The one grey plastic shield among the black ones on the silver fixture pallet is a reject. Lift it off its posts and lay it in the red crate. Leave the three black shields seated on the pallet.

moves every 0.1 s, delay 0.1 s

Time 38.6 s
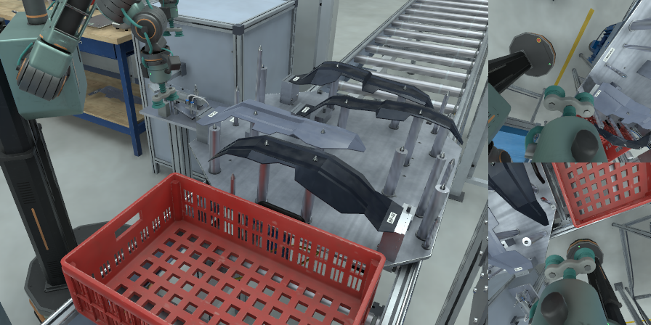C534 R453612484509600501440506420040e410539542 L441607600504600492594494467040e384539652

hold
Re493495496
Re482486490
Re476482485
Re474482483
R499499500e474484481
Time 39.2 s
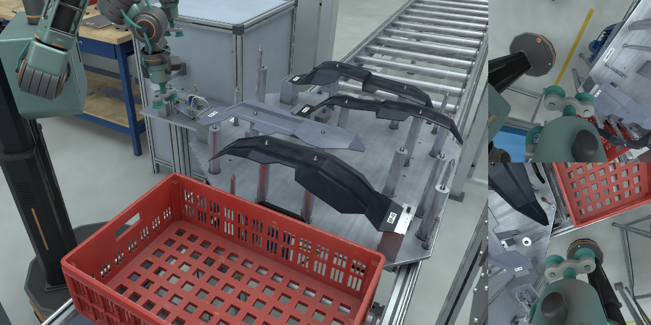C534 R453612483509600501440506420040e404534538 L441607600504600492594494467040e384539652

Re475486480
R503501504499501498500e484491489 L501500503499499497500
R511505511499502494500e495498504 L502500506498498493500
R517507518498503491500e500502513 L503500511497497489500
R519508521497504489500 L504500515497496487500
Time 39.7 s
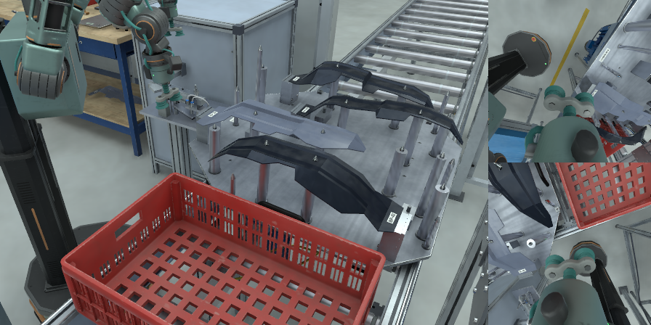C534 R456614486515599500439509421040e394528532 L441607601511599490594486469040e383539655

R520509523497505487500 L504499515496495486500
R521509523497505486500 L504499514496495485500
R523510524497505485500 L504500513497495484500
R524511527498505484500 L503500513497495484500
R524511529498505484500e500508523 L503499514497495484500
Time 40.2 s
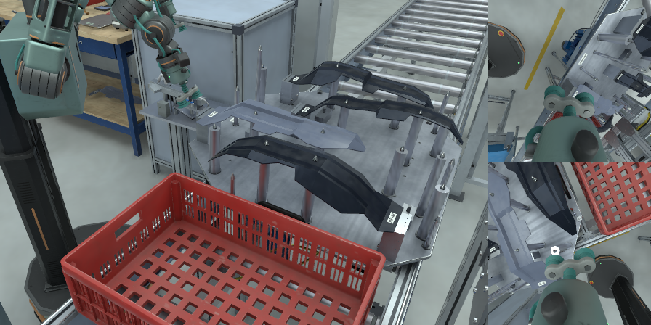C534 R468619499538592492436521426040e395531542 L444607609539591486589459479040e377540669

R523510531499505483500e497505516 L503499515497495484500
R521510531500505482500e496502510 L503500515498495484500
R520509532501505482500e498501507 L502500513498496485500
R519510534503504483500e501501503 L502500511498496487500
R519510538505504483500e504501499 L502500511499496488500
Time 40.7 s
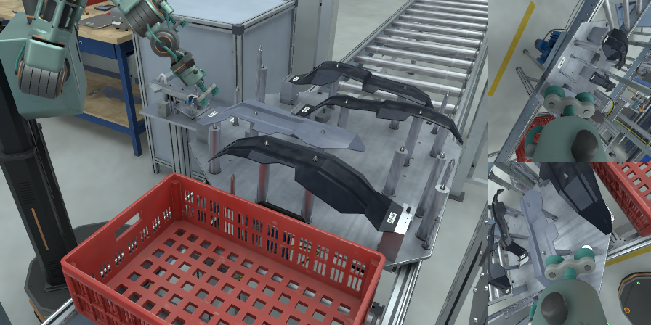C534 R480624516564576487438541433040e394534551 L445606617564575486574434489040e371541679

R514511542507504487500e506501495 L502500508499497491500
R507511545509503493500e506499492
R500512541507504500500e505499490
R494513532503506508500e505499491
R491513522500507512500e507500493
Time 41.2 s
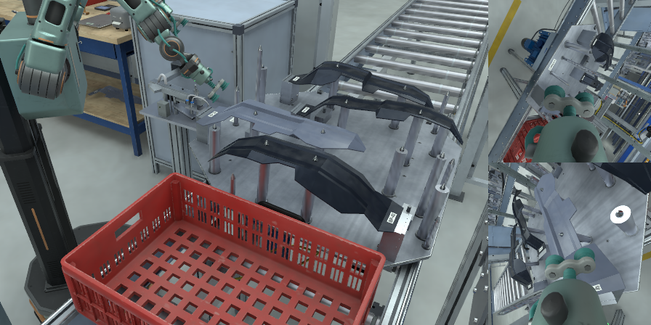C534 R485631538572569490439556444040e397534548 L446607619572568487568427492040e369542682

R492513515498508513500e510503496
R494514510497507512500e513505496 L500500501
R496515507497506511500e514507499
R497516505498506509500e514509503
R499518504499505508500
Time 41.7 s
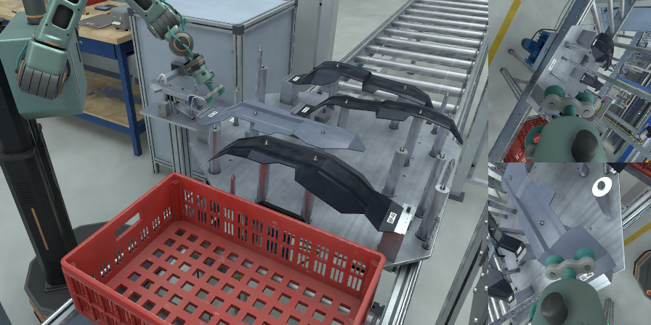C534 R481638545553582479422538451040e403536546 L446607620572568487568427492040e369542682

R500515502499504506500
R500507501
hold
hold
hold
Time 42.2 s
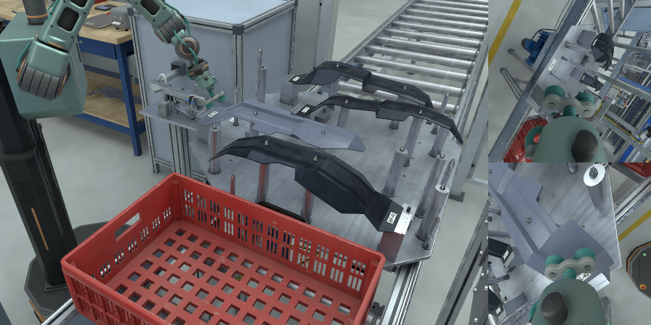C534 R481643546546585476417532455040e407539548 L446607620572568487568427492040e369542682

hold
R509509496500500500460
R516518492
R515519492
R511515495
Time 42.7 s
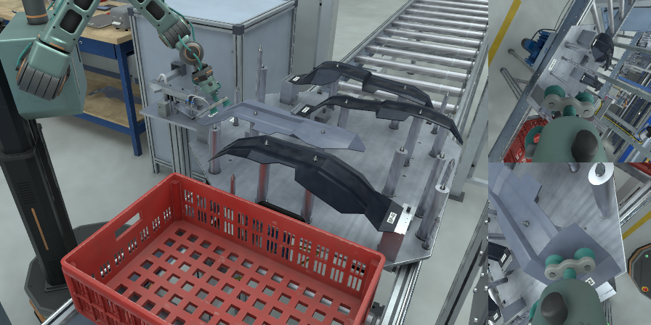C534 R485648544546585476417532455000e412542547 L446606620572568487568427492040e369542682

R505510497
R502506499
R501503500
hold
hold
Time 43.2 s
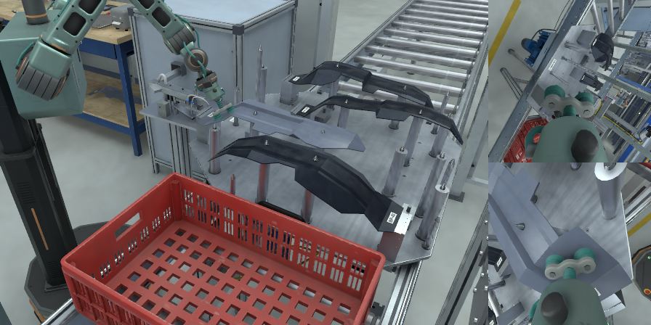C534 R488651543546585476417532454000e417546547 L445606620572568487568427492040e369542682

R501498500
R500493500
R500484500
R500477500
R501471499
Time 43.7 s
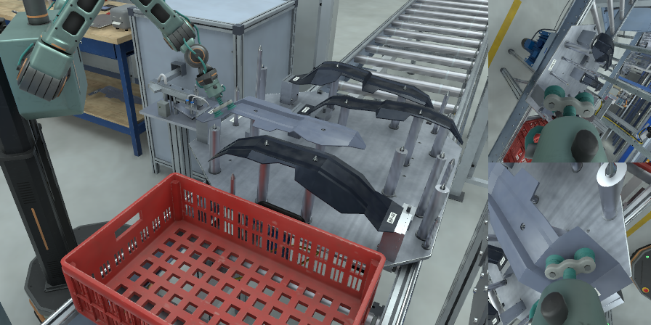C534 R488647543546586476417532454000e414544546 L446607620572568487568427492040e369542682

R501470499
R501474499
R501480499
R501489499
hold
